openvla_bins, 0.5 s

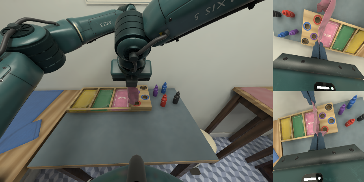R -22 -30 360, -7 30 95, 100 0 7, 2. L -29 -111 460, 3 82 57, -100 6 -3, 2. Base. Head 0 37. Camera 397, 0 -80 -60

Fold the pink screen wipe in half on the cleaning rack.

127 121 134 128 115 154 0 126 120 135 134 142 111 0 128 128 128 128 128
